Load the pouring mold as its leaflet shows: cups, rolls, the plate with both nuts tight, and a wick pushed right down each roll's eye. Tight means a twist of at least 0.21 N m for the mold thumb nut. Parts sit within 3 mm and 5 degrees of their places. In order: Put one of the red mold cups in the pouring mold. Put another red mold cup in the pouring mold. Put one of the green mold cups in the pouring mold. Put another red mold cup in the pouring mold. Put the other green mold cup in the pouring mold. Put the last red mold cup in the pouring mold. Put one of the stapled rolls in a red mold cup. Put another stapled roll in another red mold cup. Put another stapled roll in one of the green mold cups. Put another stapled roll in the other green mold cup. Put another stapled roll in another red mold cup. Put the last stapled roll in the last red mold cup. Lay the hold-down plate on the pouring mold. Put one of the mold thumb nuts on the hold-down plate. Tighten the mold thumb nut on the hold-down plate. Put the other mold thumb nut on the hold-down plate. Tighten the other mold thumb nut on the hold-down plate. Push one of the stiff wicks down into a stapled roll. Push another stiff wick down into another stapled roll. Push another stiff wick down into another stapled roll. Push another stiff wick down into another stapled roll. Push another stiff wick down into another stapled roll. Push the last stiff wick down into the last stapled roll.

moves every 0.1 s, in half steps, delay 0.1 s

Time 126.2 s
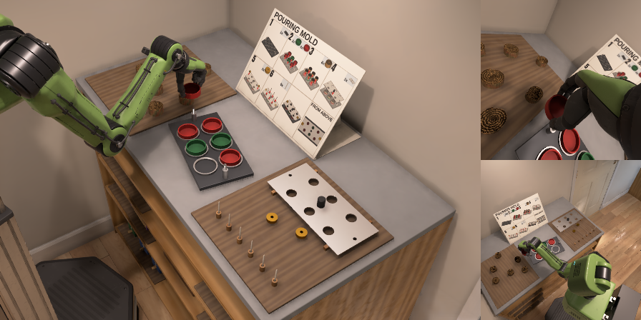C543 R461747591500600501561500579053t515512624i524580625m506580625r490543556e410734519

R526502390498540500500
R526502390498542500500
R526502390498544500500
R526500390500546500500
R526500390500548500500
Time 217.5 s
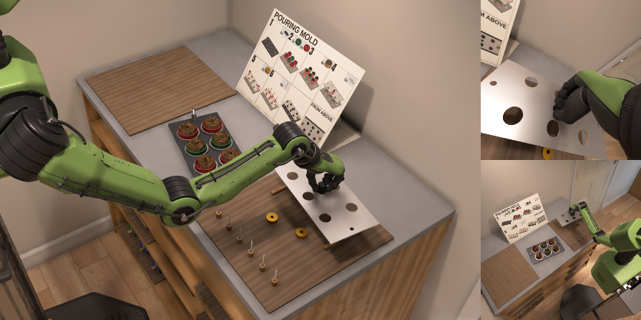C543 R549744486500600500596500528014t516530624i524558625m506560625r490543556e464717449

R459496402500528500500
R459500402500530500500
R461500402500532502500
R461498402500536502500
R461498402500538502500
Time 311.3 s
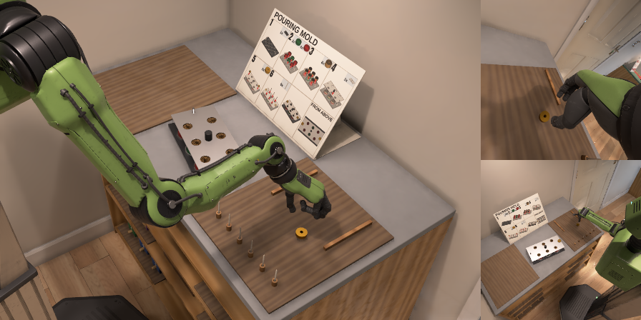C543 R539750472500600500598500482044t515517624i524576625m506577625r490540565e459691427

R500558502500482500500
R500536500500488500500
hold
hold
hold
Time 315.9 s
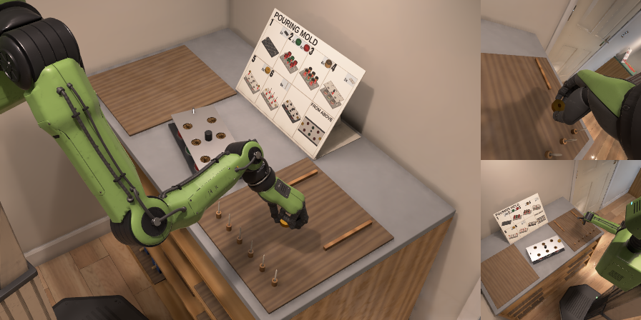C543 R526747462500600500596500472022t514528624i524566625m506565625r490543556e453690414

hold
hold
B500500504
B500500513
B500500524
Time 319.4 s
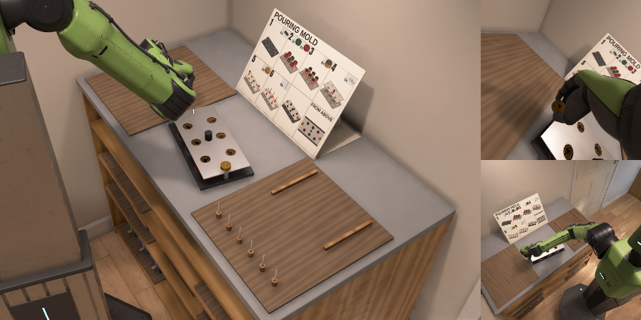C543 R454748590506600504565493576023t514527624i524566625m506565625r490543556e459686502

R543502467506482497500
R513500491t501512497i499493498
Rt501514497m500495498
Rt501510498i500494499m500496499
hold
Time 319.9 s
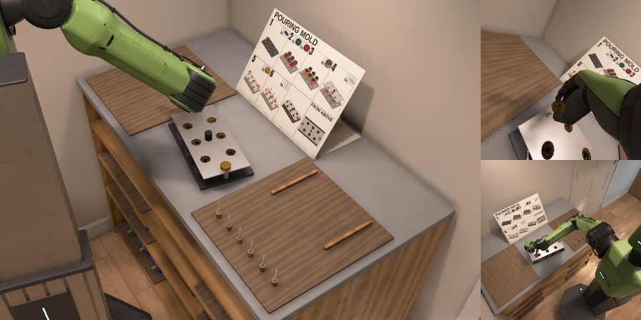C543 R462748585507599509557489582023t514528624i524566625m506565625r490543556e471675496

hold
R500500498m500496498
hold
hold
hold
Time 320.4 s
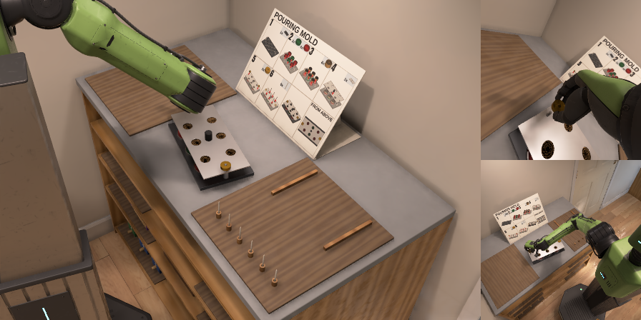C543 R462749584507599508557489582023t514527625i525566626m506565625r490543556e471675496

hold
R498500498500498500500
hold
hold
hold
R500514500498500500500
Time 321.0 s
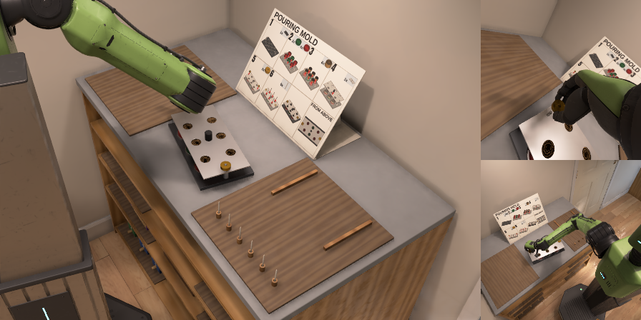C543 R462749584507599508556489582023t514527625i525566626m506565625r490543556e471675495

R502528500496500502500
R502528502
R500520502
R500512500t502510497i498494498
R500508500
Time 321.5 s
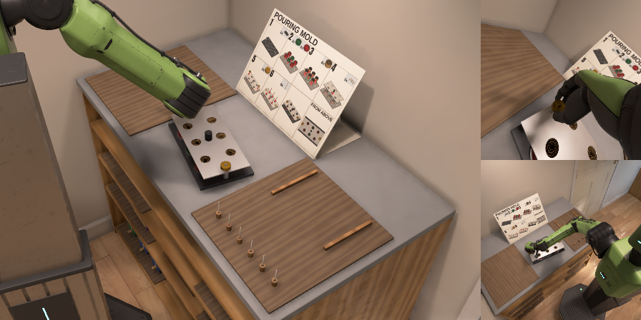C543 R462754584506600506556491582023t514527625i525566626m506565625r490543556e467679495

R500508500500502500500
R500510500
R500512500498500500500
R500514498
R498510498500500502500
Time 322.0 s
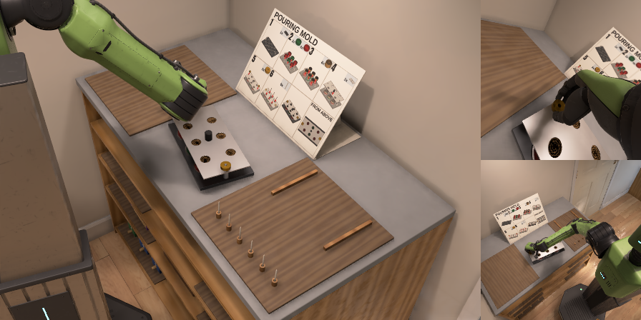C543 R462757584505600505557493582023t515527624i524566625m506565625r490543556e465681496

R498506500
Rt501511498i499492498m500495498
Rt502512498i499491498m500494498
Rt502513497i499490497m500493497
hold
R498500500498506500500t502516496i498488497m500491497
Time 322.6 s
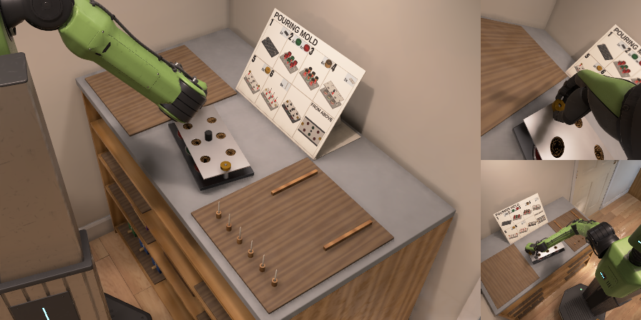C543 R462759584504600505557493582022t515529624i524567626m506566625r490543556e465682496

R500500502496538504500t503527491i498483495m500486495r500500501
R503498506493574509500t505532487i497480493m500483493
R505498506493594509500r500501500
R502498504495598509500t506531488i497483494m499486494r500500499
R502498502499598506500t507529489i497485495m499487494
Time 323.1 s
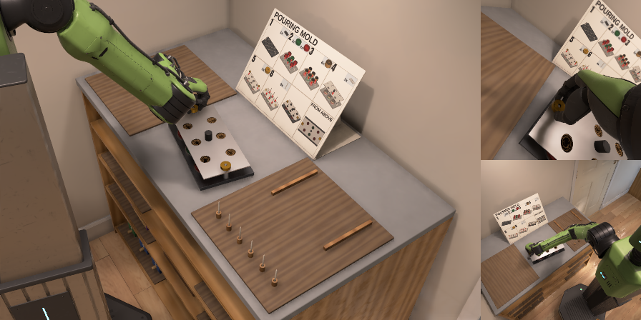C543 R462759584501600501587499549020t512528624i524564625m507564625r489543557e457688502

R502500502498598502500t507527491i497487496m499489496
R502500502498596498500t508524492i497488496m500491496
R502500502499596494500t507522493i498489497m500492497
R502500502497596488500t507521494i498490497m500493497
R500500502494590487500t505516496i499492498m500494498
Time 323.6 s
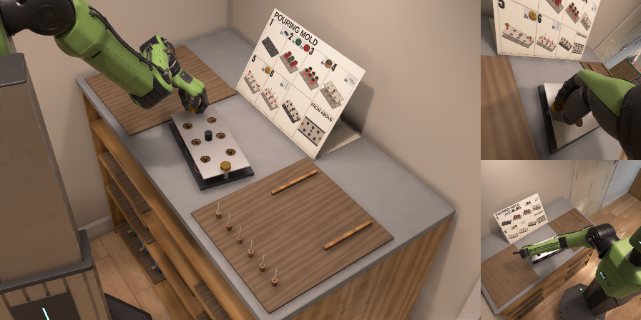C543 R462759585500600500594500465021t513528625i524564625m506563624r490543556e442691522

R502500502495558490500t502506499i499497499m500498499
Rt500499500i500500499m501500500
Rt500497500i500501500m500501500
Rt501496500i500502500m500502500
R502498500t501496500i500504500m500503499
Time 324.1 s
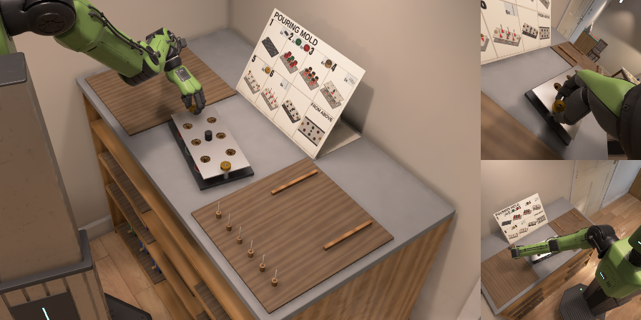C543 R462759585505600496570494429025t512526625i524566625m506565625r490543556e434687536

Rt502494500i500506500m500507500r500498504
Rt502496500r500497506
Rt502498500r500498508
Rt501501500m501501500
R502500498502472504500r500500504
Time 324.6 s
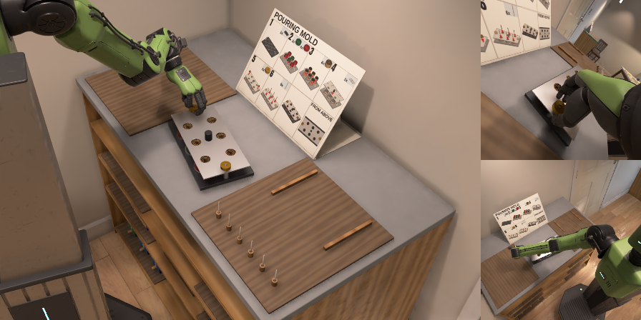C543 R462759585506600496570493429038t514519625i524572625m506572625r490540561e434687536

R502500500505438510500
R504500498503416512500
R502498498503408510500
R500500500503406506500
R496502502500404502500r500500501
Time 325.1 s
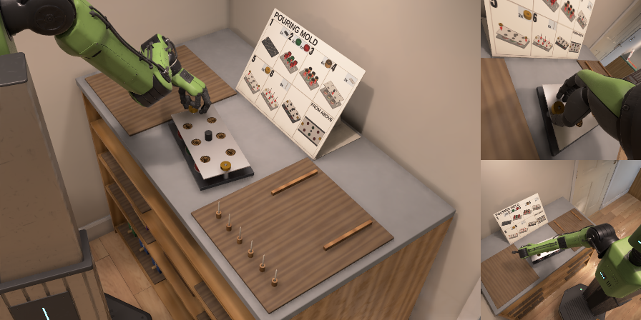C543 R463758585499600500597501476037t515521625i524572625m507572625r490540565e444691519

R496502502500404498500
R496502502501406494500t500502500
R496502500505406491500t500506500i500491500m500492500
R496500498507406491500i500490500m500490500
R498500498507430491500t500505500i500495500m500496500
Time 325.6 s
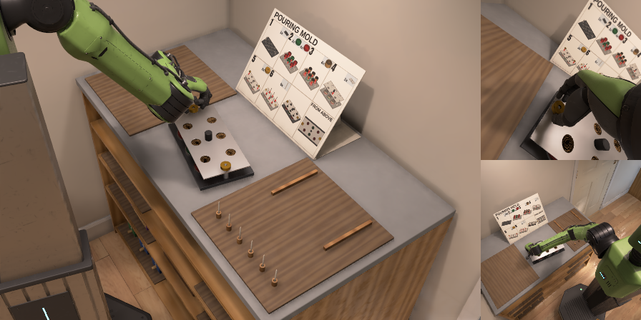C543 R463758585502600501580498560033t515523625i524571625m507571625r490540566e459686501

R500502500504468496500t500500499i500499500m500496500
R500502502498518504500t501515496i498492498m499494498r500500498
R502502502495562509500t503529490i497485495m499487495r500500497
R502500502495588511500t505539484i497480493m499484492
R502500502495596511500r500500497
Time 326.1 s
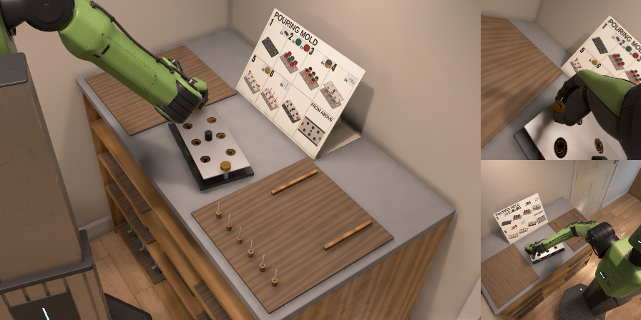C543 R462759585503600502572496569022t514527624i523564625m506564625r490540565e461685499

R502500500497598506500i497480493m499484493r500500497
R502500500498598504500t506535485i497483494m499485494
R502500500500598500500t505532488i497485495m500487495r500501497
R502500500499596494500t505528490i498487496m500489496
R500500500497594492500t504525491i498488496m500491496r500501497
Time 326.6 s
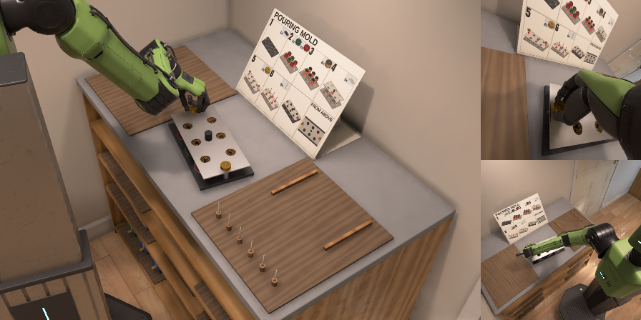C543 R462759585498600501599502488020t514527624i524563625m505563624r490540560e446691516

R500500500495592489500t504522493i498490497m500492497r500501497
R500500500495572489500t502512497i499495498m500496498r500500499
R500500500497538494500t500501500i500499500m500499500r500500502
R502500498500494500500t500498500i500501500m500500499
R504498498503452508500t501497500i500502500m500501500
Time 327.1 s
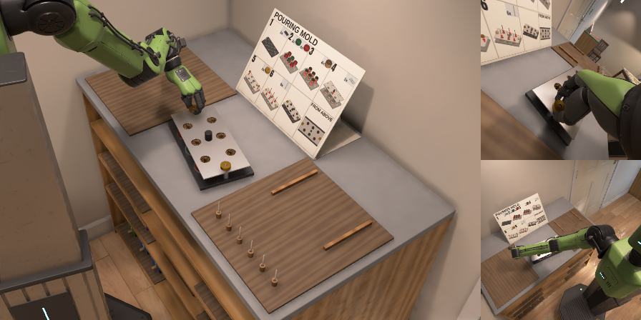C543 R462759585506600497570494429022t513527624i525564625m506565625r490541558e434687536

R506500497503424512500t501496500i499503500m500503500
R504500498503410510500t501494500i500507500m500507500r500499501
R502500500503404508500t501494500i499506500r500499504
R498500502500404504500t501497500r500499505
R498500502500404500500t501500500
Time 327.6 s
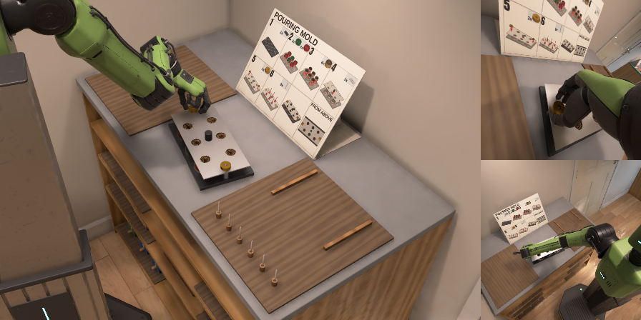C543 R463758585499600500599501486036t514520624i524571626m506571625r490541561e446691516

R496502502502404496500t500502500i500501500r500500503
R496502500503404494500t500507500i500494500m501495501
R496500498505404491500t500512500i500494500m501490501
R496500498507418491500i500494500m500494500
R498502498506452495500t500499500i500494500m500495500
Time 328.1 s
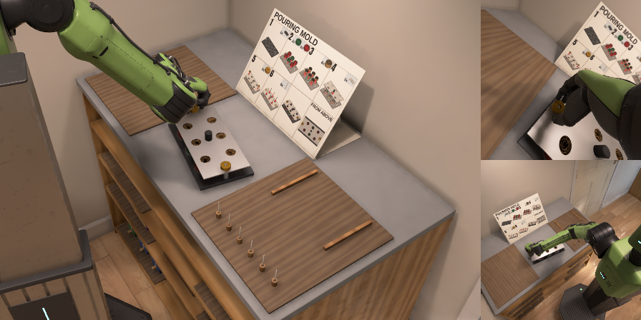C543 R462758585504600501573496568028t515524624i524568626m507568626r490540566e460685499

R500502502502496500500t500509497i499495498m500496497r500500499
R502502504497546506500t502523492i498488496m500489495r500500497
R502502502495580511500t503530489i498487495m499488494
R502498502495594511500i498489497r500500497
R504498502497598508500t504532487i498486495m499487494r500500497
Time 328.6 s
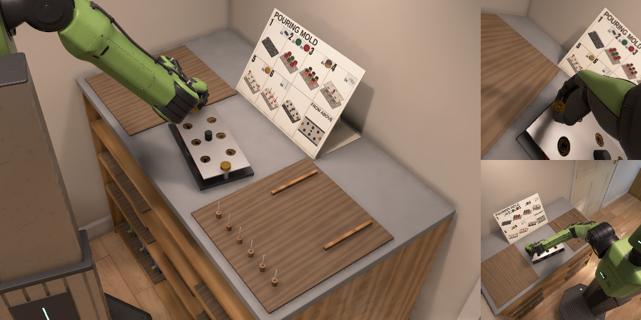C543 R462759585502600502579498561021t514527624i524564625m506564624r490540563e459686500

R504500500498598504500t505535484i497484494m500485493
R504500500498598500500t505534485i498485494m500486494r500501497
R502498500498598496500t505532487i498486495m500487495r500501497
R500500500497596492500t505531488i498488496m499488496
R500500500497592488500t504529489m499489496r500501497
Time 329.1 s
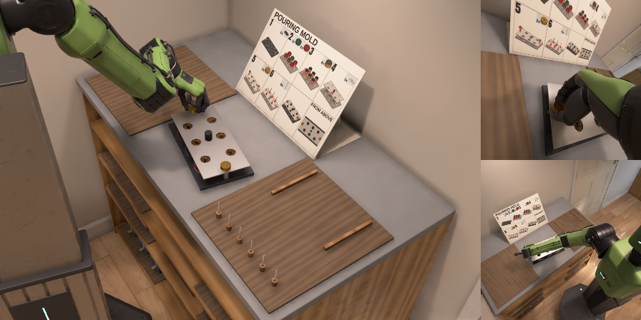C543 R462759585499600500597501478021t514528624i524563624m506563624r490541559e444691518

R500500500494584487500t503522493i498492498m499492497r500501499
R500500500495554490500t501507498i500497499m501497499r500500501
Rt501499500i501500500m501500500
Rt501497500i500501499m501501499
Rt501496500i500502499m500502499
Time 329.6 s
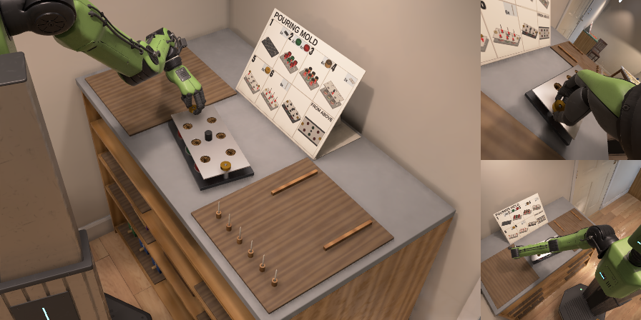C543 R462759585506600496569493428023t513527624i524565625m506565625r490542558e434686536

Rt501496500i500504500m500504500
R500500500t501494500i500507501m500506501r500499503
R500498500500494500500t501496500i500505501m500505501r500499505
R502498498503464506500t500499501r500499505
R504500498505432510500i500501500m500502500r500500504
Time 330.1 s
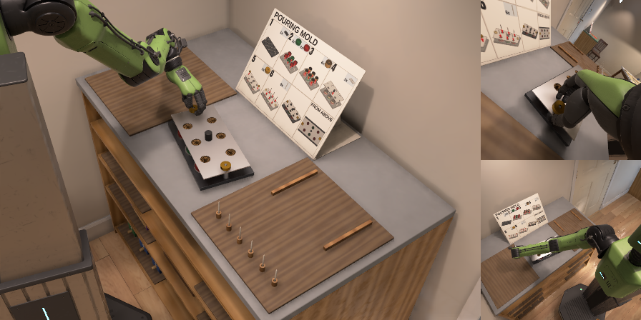C543 R462759585506600496571494430036t515520624i524571625m506571625r490541561e435687535

R504500498503414512500r500500503
R500500500503408510500t500501500
R498500502501406506500
R496502502500404500500
R496500502502404498500
